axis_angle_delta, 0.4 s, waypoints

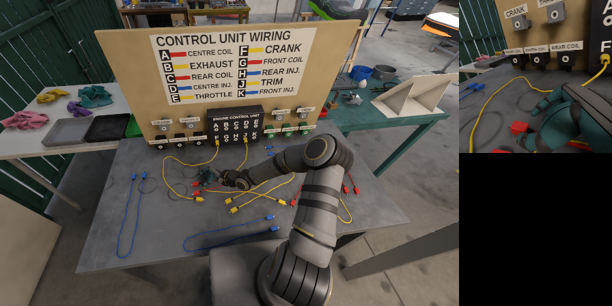R 465 210 25, -11 81 -57, 99 13 0, 19, tips 12 18 104, 13 61 105, 6 37 62. Base. Head -8 49. Camera 17 148 706, 65 -9 -75, -14 -99 0

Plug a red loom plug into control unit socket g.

position: -0.3 1.7 -1.5; rotation: -0.93 -0.20 -0.31 0.1; gripper: 0.9; thumb: 0.0 0.5 0.0; index: 0.0 -0.6 -0.1; middle: -0.1 0.0 0.0
base: 0.0 0.0 0.0
